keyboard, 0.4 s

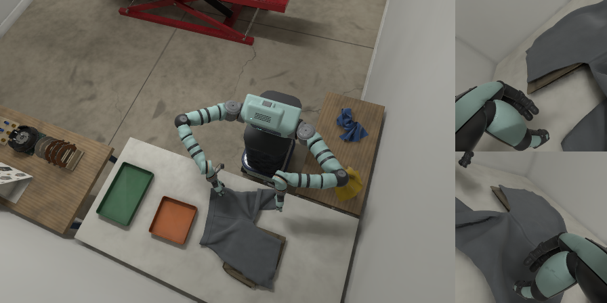R -170 1480 334, 32 95 5, 13 1 -99, 24, tips 13 21 105, 18 58 105, 3 58 105. L 132 1456 236, 0 100 0, -5 0 100, 24, tips 13 -21 105, 18 -57 105, 4 -58 105. Base. Camera 1580, -9 93 36, 99 10 0

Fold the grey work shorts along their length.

R> a51 r14 w10 k1 e7 j14 x1 L> x1
